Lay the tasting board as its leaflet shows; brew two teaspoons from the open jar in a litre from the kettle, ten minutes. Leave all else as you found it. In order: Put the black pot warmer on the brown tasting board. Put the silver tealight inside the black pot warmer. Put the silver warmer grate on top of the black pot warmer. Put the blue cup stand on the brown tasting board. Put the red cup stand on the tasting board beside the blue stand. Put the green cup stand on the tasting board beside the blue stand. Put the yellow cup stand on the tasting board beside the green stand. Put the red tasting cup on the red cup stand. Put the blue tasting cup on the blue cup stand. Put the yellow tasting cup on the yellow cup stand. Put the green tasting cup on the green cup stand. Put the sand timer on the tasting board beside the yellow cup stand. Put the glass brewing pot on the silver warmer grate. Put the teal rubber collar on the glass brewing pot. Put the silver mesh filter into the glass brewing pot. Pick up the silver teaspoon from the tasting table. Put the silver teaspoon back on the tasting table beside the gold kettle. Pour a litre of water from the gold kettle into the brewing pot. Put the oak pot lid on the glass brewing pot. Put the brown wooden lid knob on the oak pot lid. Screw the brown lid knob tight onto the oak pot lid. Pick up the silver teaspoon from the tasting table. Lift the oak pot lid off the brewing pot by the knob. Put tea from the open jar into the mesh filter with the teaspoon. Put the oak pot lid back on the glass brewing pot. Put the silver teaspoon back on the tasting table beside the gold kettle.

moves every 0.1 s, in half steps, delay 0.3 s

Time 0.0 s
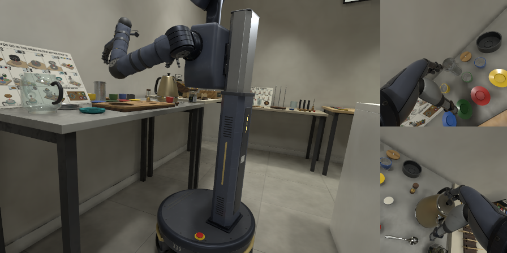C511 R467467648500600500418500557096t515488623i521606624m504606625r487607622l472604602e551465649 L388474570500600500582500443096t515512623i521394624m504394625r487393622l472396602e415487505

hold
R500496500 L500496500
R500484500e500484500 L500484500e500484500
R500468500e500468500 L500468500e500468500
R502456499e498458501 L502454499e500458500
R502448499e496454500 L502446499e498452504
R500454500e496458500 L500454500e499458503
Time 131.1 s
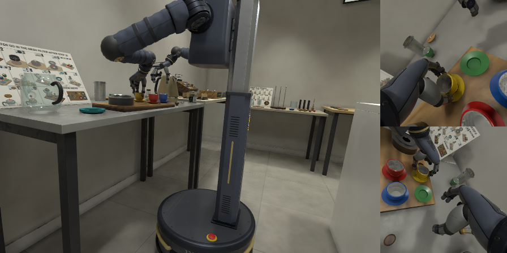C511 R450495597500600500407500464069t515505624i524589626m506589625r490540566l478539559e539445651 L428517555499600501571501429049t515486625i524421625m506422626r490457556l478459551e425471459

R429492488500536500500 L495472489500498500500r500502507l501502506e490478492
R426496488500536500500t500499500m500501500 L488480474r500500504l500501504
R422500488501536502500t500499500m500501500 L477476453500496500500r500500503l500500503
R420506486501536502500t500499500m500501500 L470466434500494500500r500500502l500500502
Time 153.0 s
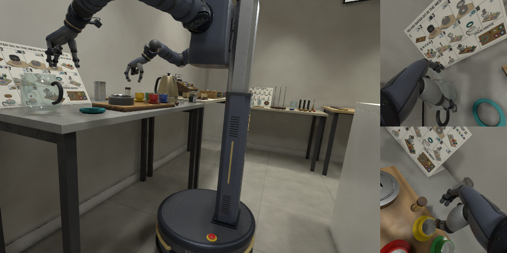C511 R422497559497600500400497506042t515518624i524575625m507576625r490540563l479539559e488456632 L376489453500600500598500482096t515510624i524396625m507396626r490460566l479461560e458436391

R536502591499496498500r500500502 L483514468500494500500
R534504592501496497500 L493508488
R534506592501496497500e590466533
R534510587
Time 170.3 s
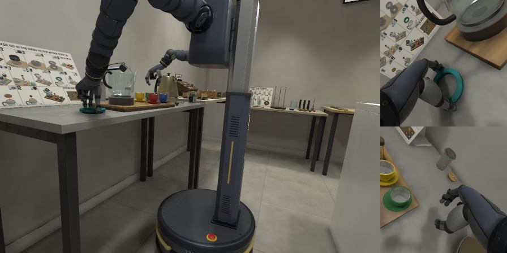C511 R440501605500600500400500499042t515518624i524575625m507576625r490540566l479540559e531445651 L403529460499600501571501430090t515506624i524402625m506401625r490458556l478459551e462439389

L504408514500508500500
L505396516499510498500
L506394517499510498500
L506394517500510500500
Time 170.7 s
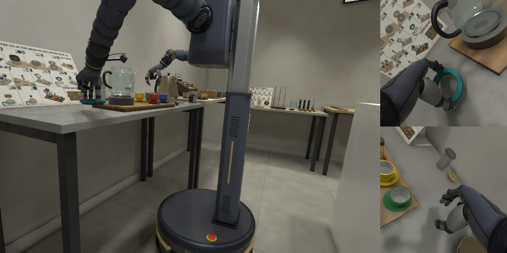C511 R440501605500600500400500499042t515518624i524575625m507576625r490540566l479540559e531445651 L403518461499600501570501428090t515506624i524402625m506401625r490458556l478458551e464435388

L505394518500512500500
L506394525502512499500
L508398531502512499500
L513406544500512500500
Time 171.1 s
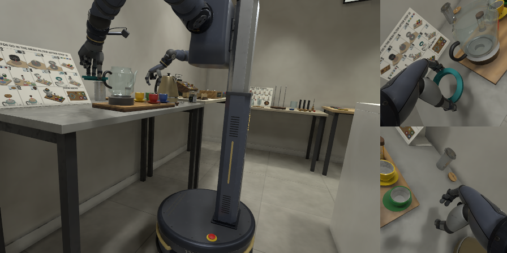C511 R440501605500600500400500499042t515518624i524575625m507576625r490540566l479540559e531445651 L405495465499600500564501423090t515506624i524402625m506401625r490458556l478458551e469429386

L518416559499512498500
L522436576499512498500
L524460591500512500500
L528486601500512500500e414536554
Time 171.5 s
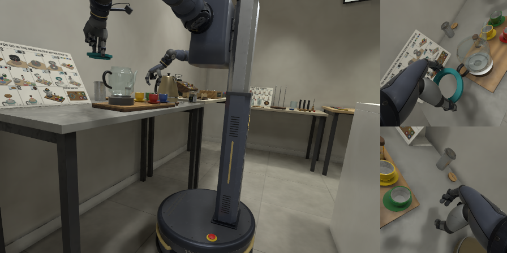C511 R440501605499600500400499499042t515518624i524575625m507576625r490540566l479540559e531445651 L408471475499600501555501417090t515506624i524402625m506401625r490458556l478458551e464431388

L528506601502512499500
L527528592502510499500
L524546575500510500500
L516546544500508500500
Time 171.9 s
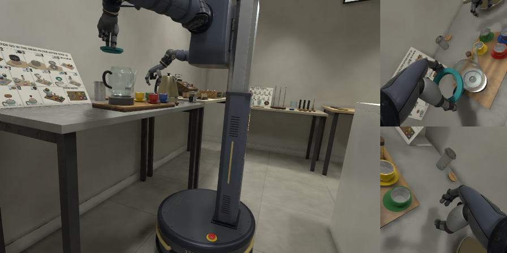C511 R440501605500600500400500499042t515518624i524575625m507576625r490540566l479540559e531445651 L413466493499600501549501413090t515506624i524402625m506401625r490458556l478458551e450438396

L507536519
L503520505
hold
hold
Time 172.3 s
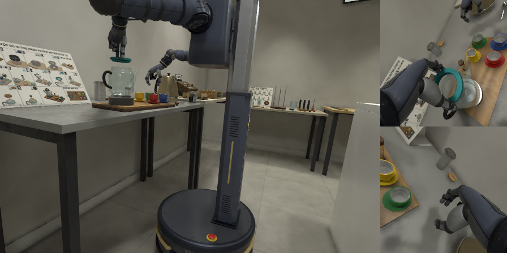C511 R440501605500600500400500499042t515518624i524575625m507576625r490540566l479540559e531445651 L417475507500600500543500410090t515506624i524402625m506401625r490458556l478458551e438445407

L500500500
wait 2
L499502498
L500506500
L500514500
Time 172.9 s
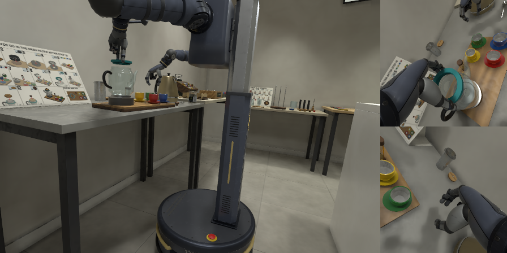C511 R440501605500600500400500499042t515518624i524575625m507576625r490540566l479540559e531445651 L417477507500600501543501410090t515506624i524402625m506401625r490458556l478458551e438446407

L500518500
L500518500
L500514500
L500510500t501486503m500507501r500499500
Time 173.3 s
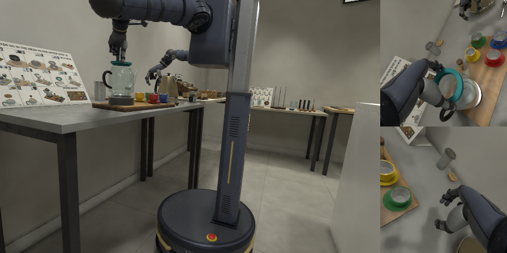C511 R440501605500600500400500499042t515518624i524575625m507576625r490540566l479540559e531445651 L417479507500600501543501410090t515506624i524402625m506401625r490458556l478458551e439447407

L500508500
hold
hold
R489490497t500499500i499501500m500501500 Lt501489502i499506501m500505500
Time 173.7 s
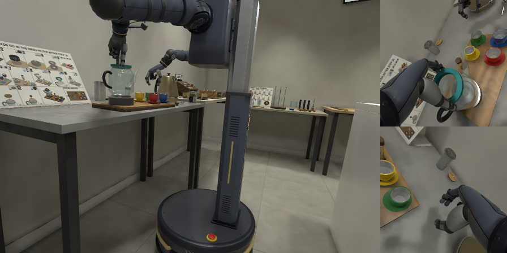C511 R440501605500600500400500499042t515518624i524575625m507576625r490540566l479540559e531445651 L417482507500600501543501410090t515507624i524402625m506402625r490457556l478458551e439448407

R472480494500502500500t500497500i499503500m500503500 Lt500496501i500502500m500502500
R444470490i500503500 L500500500t500501500i500499500m500499500
R422466488502502499500t500496500i500504500m500504500 L501494497t500502499i500498500m500498500
R407472483502502499500t500496500i500504500m500503500 L499474498t500503499i500497500m500497500
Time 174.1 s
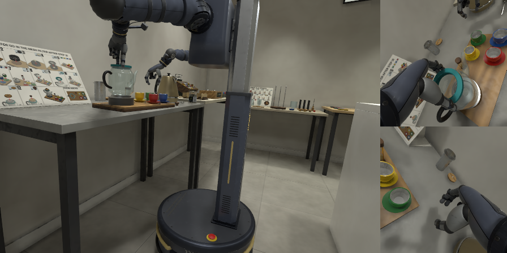C511 R438500605499600500400499500043t515517624i524576625m507576625r490540566l479540559e531445651 L417482507500600501543501410091t515507624i524402625m506402626r490457556l478458551e439448407

R400480480500504500500t500496500i500504500m500503500 L498454497i500496500m500496500
R398488481t500496500i500505500m500504500e406502467 L499460487t500502500i500495499m500495500r500502503l500502504
R398494484500504500500t500497500 L495476470500496500500r500501503l500501503
R397496482t500495500i500504500m500505500 L489478441500492500500r500502506l501502506
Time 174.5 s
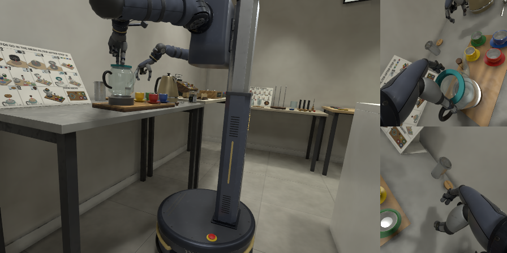C511 R417493601500600500400500502054t515512624i524581625m507581625r490540566l479540559e509447646 L417476507500600501543501410096t514511623i524398625m506398626r490457556l478458551e439446407

R397498480501504502500 L483476414500490500500i500499500m501499500r500501504l501500503
R397500480t500495500i500505500m500505500 L481478399500486500500l500500503
R397500482501504502500i500503500 L482480396500484500500r500500502l500500502
R398504484501504502500t500494500i500506500m500506500e421492427 L479482395499484498500r500500502
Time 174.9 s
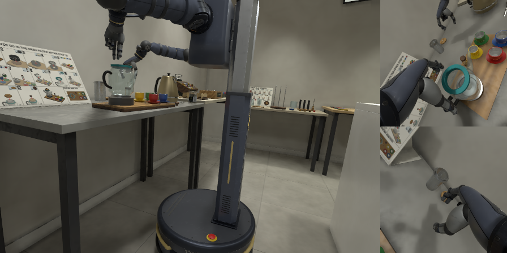C511 R398492598501600500400501504062t515508624i524586626m507586625r490540566l479540559e494448639 L415472498499600501547501411096t515512623i524394624m506395626r490459561l478460556e444443402

R398508484501504502500t500497500i500503500m500503500e424490418 L477484396499484498500r500500502
R402514486t500496500i500504500m500503500e431494409 L479488400500484500500r500500502l500500501
R410518485e434494400 L482492407500486500500
R434518489502502503500 L487496430500490500500
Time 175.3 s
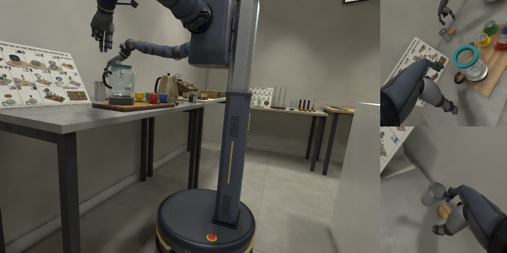C511 R372493593502600500400502507075t515502624i524592626m507592625r490540566l479540559e471446619 L410467472500600500558501418096t515512623i524394624m507394626r490459564l478460558e468428386

R458518493 L492502453499494498500r500501501l501501501e529492494
R479512501 L496502479
R493504504 L500500496
hold
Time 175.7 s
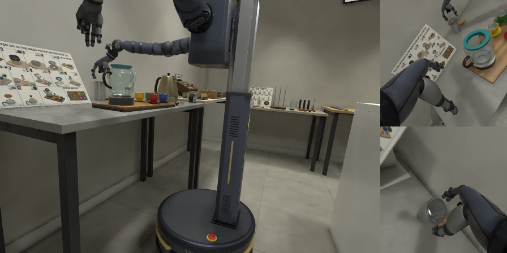C511 R357497590501600500400501508078t515500624i524594626m507593625r490540566l479540559e460445600 L407466455500600501564501423096t515512623i524394624m507394626r490459565l478460559e480422383

hold
hold
hold
hold
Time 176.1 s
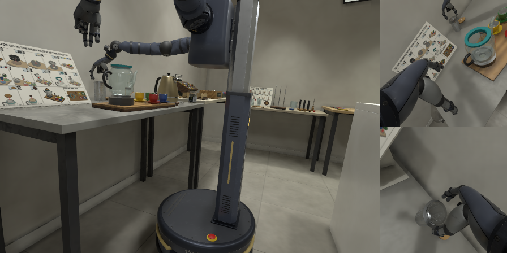C511 R356497590501600500400501508078t515500624i524594626m507593625r490540566l479540559e460445599 L407466455500600500564500424096t515512623i524394624m507394626r490460566l479461560e481422383

L501500502
hold
R500500500
hold
hold
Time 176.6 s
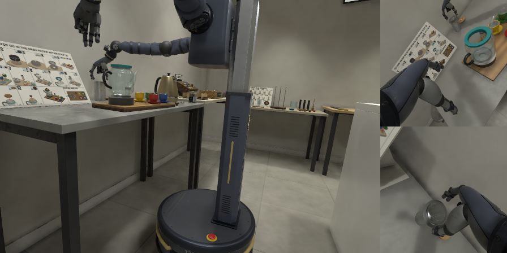C511 R356497590501600500400501508078t515500624i524594626m507593625r490540566l479540559e460445599 L407466455500600500564500424096t515512623i524394624m507394626r490460566l479461560e481422383

R500510500498502501500 L500500500
R500520500499502503500
R500524500499500503500
R500520500
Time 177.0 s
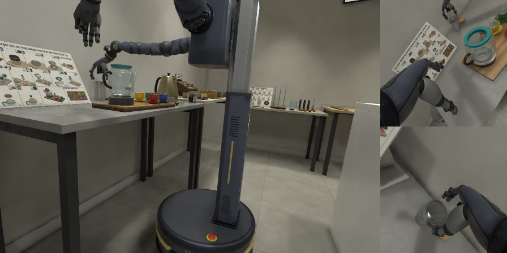C511 R356497590500600500400500508078t515500624i524594626m507593625r490540566l479540559e460446599 L407466455500600500564500423096t515512623i524394624m507394626r490460566l479461560e481422383

R502512499
hold
hold
Rt500505500i500497500m500495500
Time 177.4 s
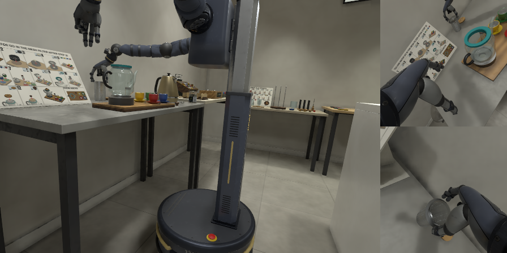C511 R356502590499600500400499509078t515500624i524594626m507593625r490540566l479540559e460448598 L407467455500600500564500424096t515512623i524394624m507394626r490460566l479461560e480422383

Rt500513500i500489500m500488500
Ri500489500
R500500500t500506500i500491499m500495500
Rt500499500i500496500m500501500
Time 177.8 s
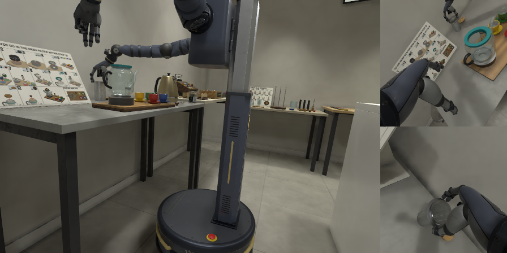C511 R356502590499600500400499509073t515502624i524592626m507590625r490540566l479540559e460448599 L407466455500600500564500424096t515512623i524394624m507394626r490460566l479461560e480422383

Rt501505500i500501500m500498500
R500504500t501510500i500499500m499496499r500500498l500500498
Rt501514500i499496500m499494499r500500497
Rl501500497
R500502500i500495500m500492500r500500497
Rm500492499r500500497l501500498
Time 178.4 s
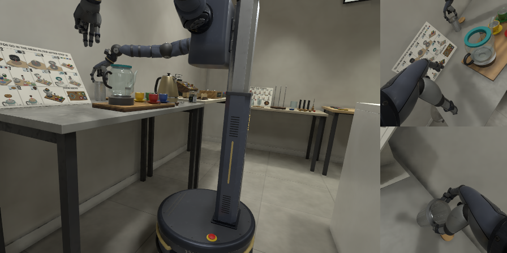C511 R356502590499600500400499509063t515507624i524584625m507587625r490540566l479540559e460448598 L407466455500600500564500424096t515512623i524394624m507394626r490460566l479461560e480422383

Rl500500498
Rt500512499r500500497l500500498
hold
Rr500501497l500501498
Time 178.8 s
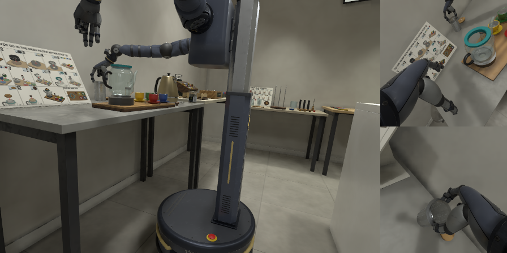C511 R356502590499600500400499509062t515508624i524584625m506587625r490540562l479540556e460448598 L407466455500600500564500424096t515512623i524394624m507394626r490460566l479461560e480422383

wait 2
R500500500r500501498l500501498
R501500502500500500500
hold
R500498500m501492499r499502499
R500496500
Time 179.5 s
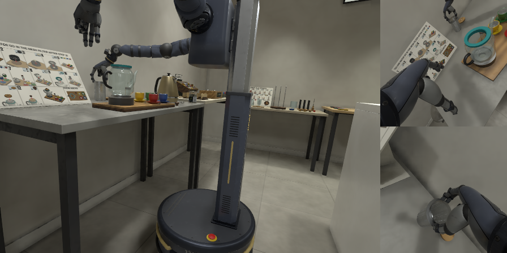C511 R356502590499600500400499509062t515508624i524584626m506587625r490541557l478541552e460448599 L407466455500600500564500424096t515512623i524394624m507394626r490460566l479461560e480422383

R500494500
R500490500
R500490500
hold
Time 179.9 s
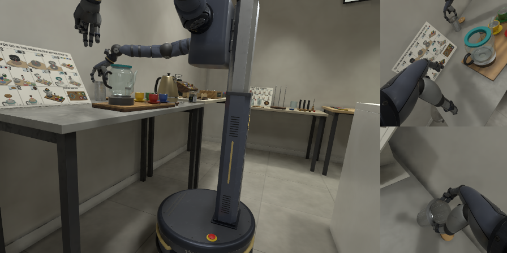C511 R356502590499600500400499509062t515508624i524584626m507587625r490543556l478542551e460448599 L407466455500600500564500424096t515512623i524394624m507394626r490460566l479461560e480422383

hold
R500498500
hold
hold
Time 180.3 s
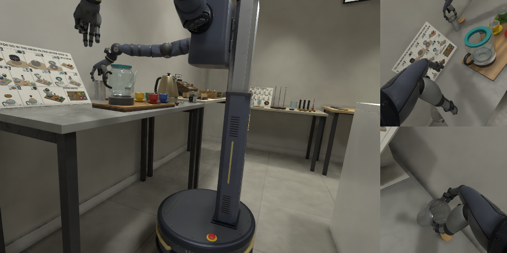C511 R356500590499600500400499509062t514508624i524584626m507587625r490543556l478542551e460448599 L407467455500600500564500424096t515512623i524394624m507394626r490460566l479461560e480422383

hold
R500498500
R500494500
R502480499i498494500
R505462497
R514438484500496500500
R524418471500490500500
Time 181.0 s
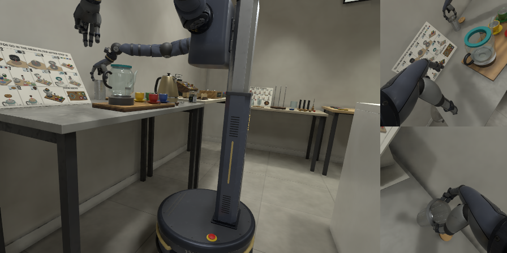C511 R356499590499600500400499509062t514508624i524584626m507587625r490543556l478542551e460447599 L407467455500600500564500424096t515512623i524394624m507394626r490460566l479461560e480422383

R529410460500488500500
R531408459500488500500e507460526
R531408459500488500500e507454522
R532408456499488498500
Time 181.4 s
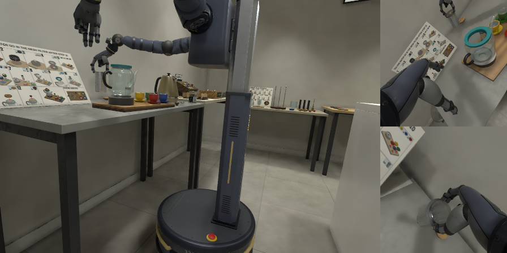C511 R361482584498600500400498503062t514508624i524583626m507587625r490543556l478542551e463441606 L407466455500600500564500423096t515512623i524394624m507394626r490460566l479461560e480422383

R535410454499488498500
R536412452500488500500
R539418445500488500500
R544428439499486498500
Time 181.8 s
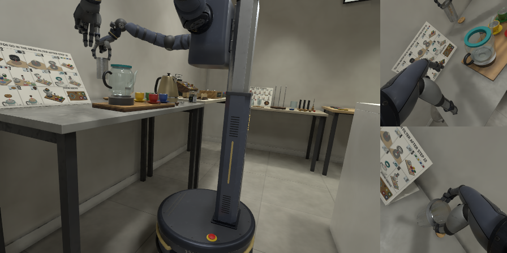C511 R368462574498600500400498494062t514508624i524583626m507587625r490543556l478542551e464432610 L407467455500600500564500424096t515512623i524394624m507394626r490460566l479461560e480422383

R551440430499486498500
R555452425500486500500
R559464421500486500500e498478494
R559476418499488498500e495480489
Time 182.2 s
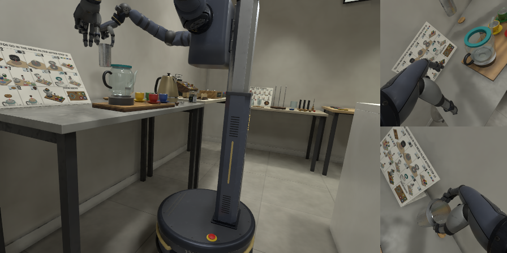C511 R378446561498600500401498484062t514508624i524583626m507587625r490543556l478542551e464426610 L407466455500600500564500424096t515512623i524394624m507394626r490460566l479461560e480422383

R560488415499488498500e493488485
R562496414500488500500t502513500
R562500414500488500500
R562502414499486498500
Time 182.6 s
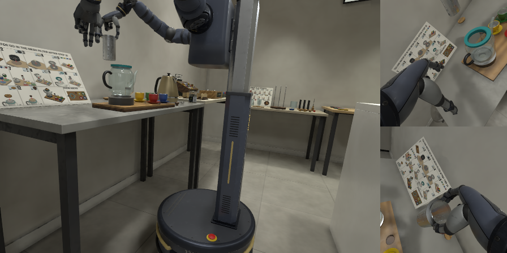C511 R391441543498600499403498475062t514508624i524583626m507587625r490543556l478542551e463422608 L407466455500600500564500423096t515512623i524394624m507394626r490460566l479461560e480422383

R561504417499486498500
R561508417500486500500
R559516421500488500500
R553522426499490498500e487498464
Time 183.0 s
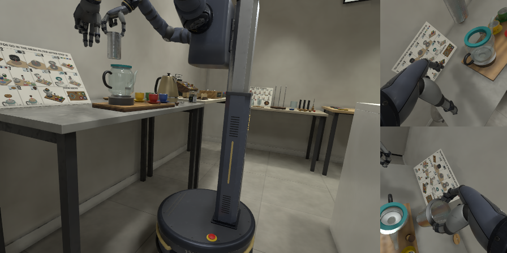C511 R405441524498600499406498465062t515508625i524584626m507587625r490543556l478542551e461422602 L407467455500600500564500423096t515512623i524394624m507394626r490460566l479461560e480422383

R540522447499494498500t500512499
R523518469500496500500
R510510486
hold
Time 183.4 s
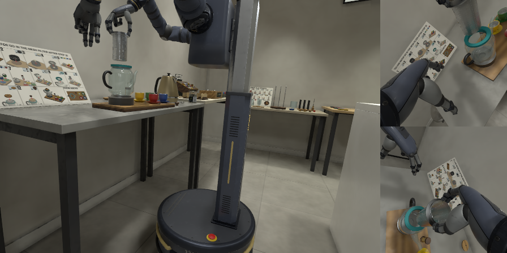C511 R416445509498600499409498458062t515508625i524584626m507587625r490543556l478542551e458422595 L407467455500600500564500424096t515512623i524394624m507394626r490460566l479461560e480422383

hold
hold
R501504502
R501510502
R499522503
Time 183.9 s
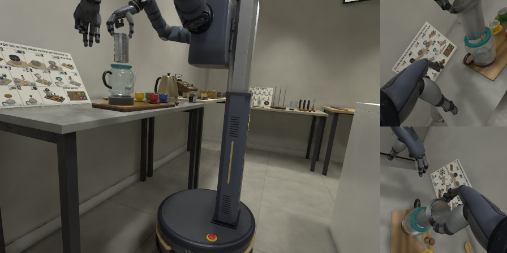C511 R417447507498600499409498458062t515508624i524584626m507587625r490543556l478542551e457422594 L407467455500600500564500423096t515512623i524394624m507394626r490460566l479461560e480422383

R498534501
R500544500
R500548500
R501550502
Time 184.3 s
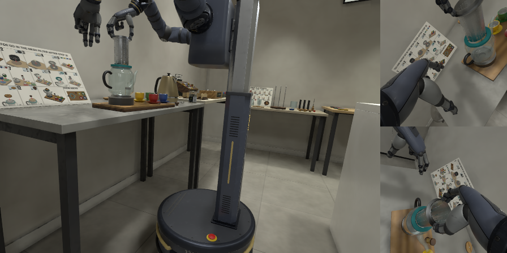C511 R417450507498600499409498458062t515508624i524584626m507587625r490543556l478542551e457424594 L407466455500600500564500424096t515512623i524394624m507394626r490460566l479461560e481422383

R502550499
R502550499
R501550502
R501550502t499512499
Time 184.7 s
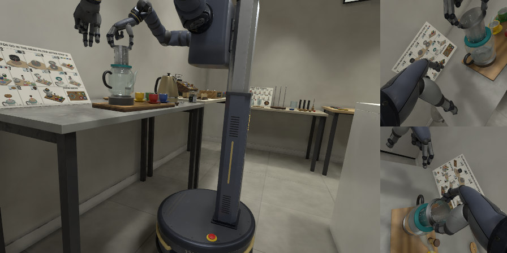C511 R417461507498600499409498458062t515508624i524584626m507587625r490543556l478542551e457430596 L407467455500600500564500424096t515512623i524394624m507394626r490460566l479461560e481422383

R500548500
R500540500e502514503
R500530500e502510503
R501518502
